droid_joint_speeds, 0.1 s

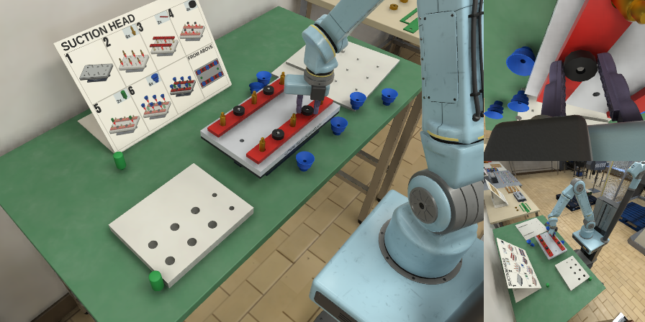R joints 27 22 10 126 -17 38 -147, 433 -124 107, -1 0 -100, 80 59 0, 30. Torso joints 530. Base. Camera 31 583 769, 46 -50 -73, -74 -67 0

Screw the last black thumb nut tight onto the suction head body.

[0.00, 0.00, 0.00, 0.00, 0.00, 0.00, 0.00, 1.00, 0.000, 0.000, 0.000, 0.00]
